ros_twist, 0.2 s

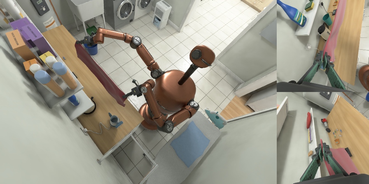R 490 -960 1377, 54 -71 -46, -64 0 -77, 3. L 490 -223 1373, 57 -37 -73, -79 0 -62, 3. Camera 778 101 2450, -35 -24 -91, -75 65 11

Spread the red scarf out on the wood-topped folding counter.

right_twist: {linear: {x: 0.002, y: 0.004, z: -0.092}, angular: {x: 0.00, y: 0.00, z: 0.00}}
right_gripper: {position: 0.000}
left_twist: {linear: {x: 0.001, y: 0.000, z: -0.090}, angular: {x: 0.00, y: 0.00, z: 0.00}}
left_gripper: {position: 0.001}
